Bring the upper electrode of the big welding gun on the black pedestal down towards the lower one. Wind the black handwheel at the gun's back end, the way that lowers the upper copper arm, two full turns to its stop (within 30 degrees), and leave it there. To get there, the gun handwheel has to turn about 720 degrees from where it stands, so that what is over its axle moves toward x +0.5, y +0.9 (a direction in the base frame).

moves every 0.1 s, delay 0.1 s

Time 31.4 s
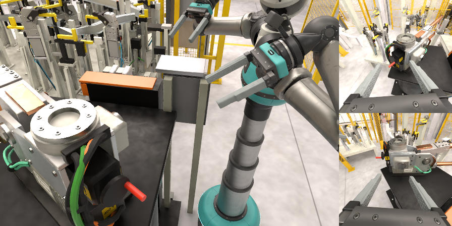C540 R512591461445550433428512568080e543610547 L526580365414551489486498599080e609604346

hold
L498505497499502500500
L494512493497505499500
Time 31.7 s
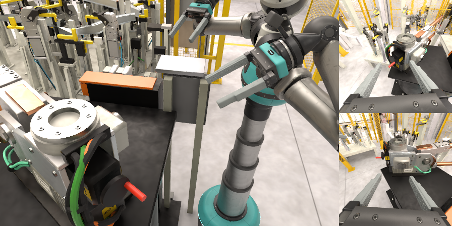C540 R512591461445550433428512568080e543610547 L526580365414551490487498599080e609604346

L489522487495509498500
L485530482493513497500
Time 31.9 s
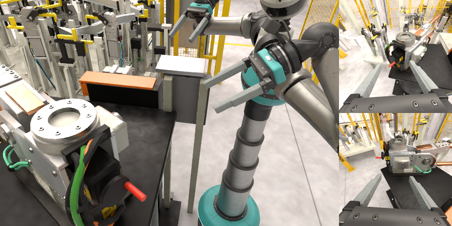C540 R512591462445550433428512568080e543610547 L523585363414551494494502600080e611608348

L483536480492515496500
L482537480491515496500
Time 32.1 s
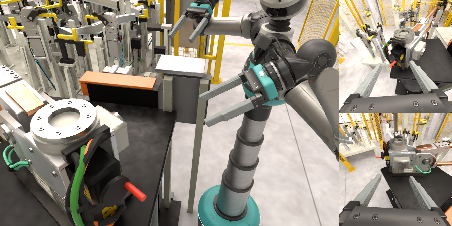C540 R512591461445550433428512568080e543610547 L521591359415553499502506600080e612611349

L482537481491515497500e500514505
L482537481491515497500e495512502
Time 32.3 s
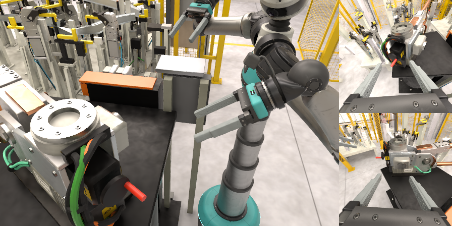C540 R512591461445550433428512568080e543610547 L517599355417555505514512598080e613614351

L482538481491515496500e492507499
L481538483491515496500e489502496
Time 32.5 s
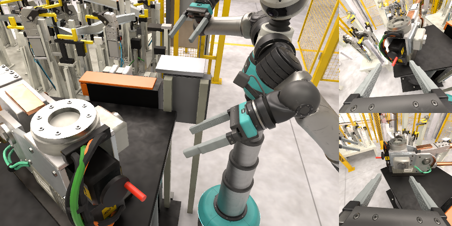C540 R512591461445550433428512568080e543610547 L512609350420558512528519594080e611617351

L480538485491515497500e488500495
L479538486491515497500e485498493
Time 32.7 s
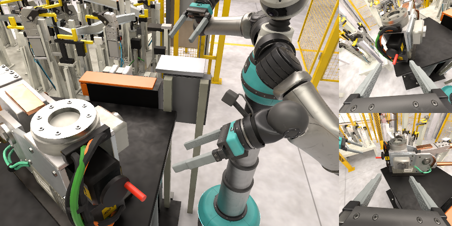C540 R512591461445550433428512568080e543610547 L507617347423561518540524589080e608618350

L477538488491515496500e482496491
L476538492491515496500e478494490
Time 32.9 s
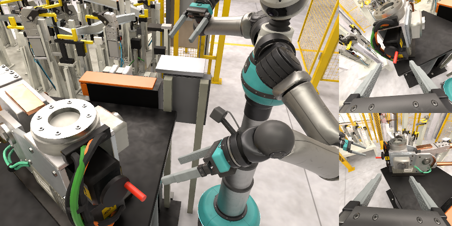C540 R512591462445550433428512568080e543610547 L504623345426563522548527584080e607617349

L477534496493513497500e480495492
L479528500495509498500e483496494
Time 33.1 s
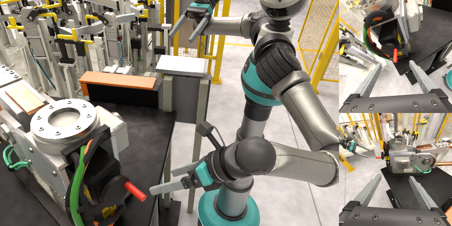C540 R512591461445550434428512568080e543610547 L497633344431567527559531574080e599616346

L484520502497504499500e488498496
L490512502
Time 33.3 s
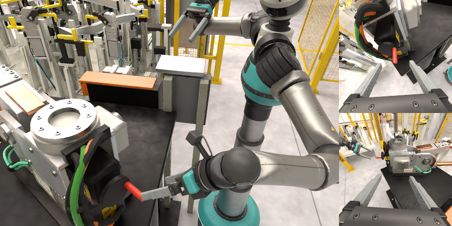C540 R512591461445550433428512568080e543610547 L494637344433568528562532572080e598615346

L495506502
hold
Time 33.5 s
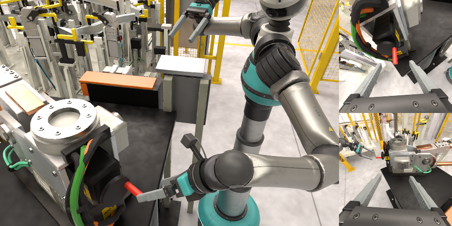C540 R512591461445550433428512568080e543610547 L492639345433569527562532571080e596615345

hold
L498501500500500500460
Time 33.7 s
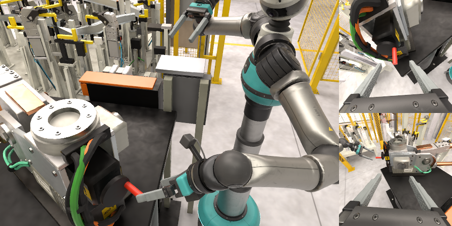C540 R512591461445550433428512568080e543610547 L492640345433569527562532571080e596615345

L488511503500500500460
L477521506500500500460
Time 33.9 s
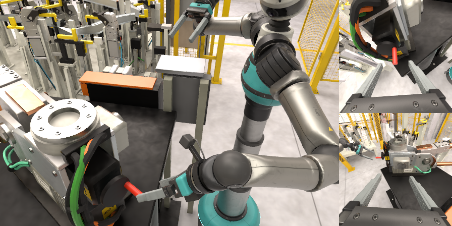C540 R512590462445550433428512568080e543610547 L491640345433569527562533571070e596615345

L473525508500500500460
L476523508500500500460e482497497
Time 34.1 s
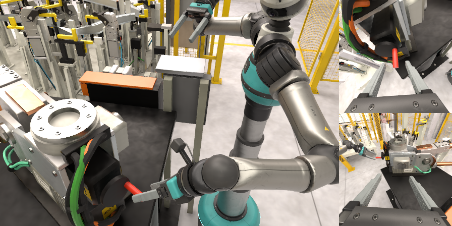C540 R512591461445550433428512568080e543610547 L486645346433569527562532571052e593614344

L483518507500500500460e486500499
L489512505500500501461
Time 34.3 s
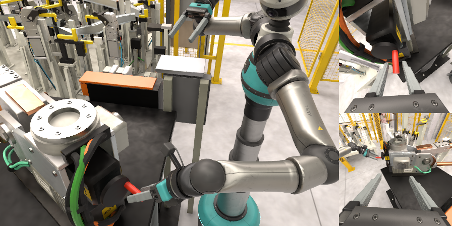C540 R512591461445550433428512568080e543610547 L480651348433569528562532571030e587613344

L494506502
hold
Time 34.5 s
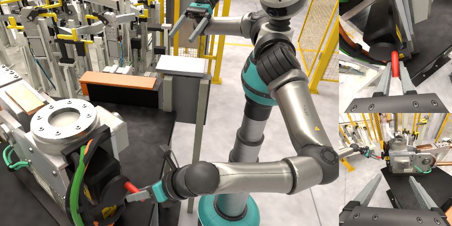C540 R512591462445550433428512568080e543610547 L479652349433568528562532571018e586613344

hold
L499500500500499500500
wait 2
L499495500500499500506
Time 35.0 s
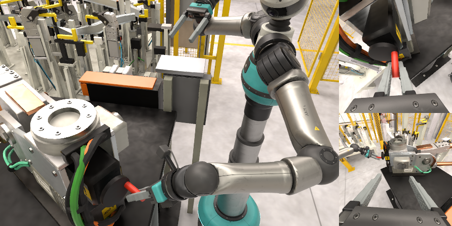C540 R512591461445550433428512568080e543610547 L479652349433568528563532571018e586613344

L499490500
L498483499
